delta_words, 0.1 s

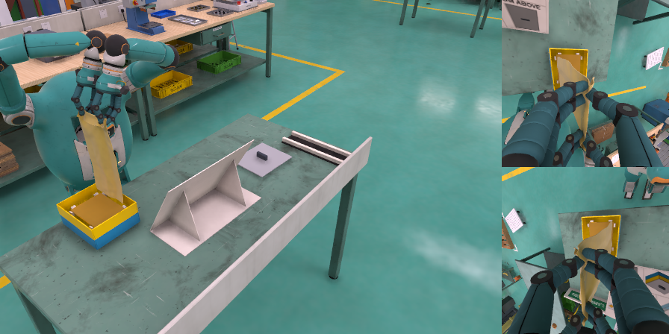R -563 625 1229, -25 91 -33, 56 42 71, 0, tips 0 -9 145, 12 4 146, -12 4 147. L -476 617 1159, -26 91 -33, -57 -42 -70, 0, tips 0 8 146, 12 -4 147, -12 -4 148. Base. Camera 1052, 0 57 82, 100 0 0

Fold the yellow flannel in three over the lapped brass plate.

R left 7 down 19 near 12 tipaway 0t500512494i500492496m500488494 L left 4 down 18 near 13 tipaway 0t500484492i500512495m500514493
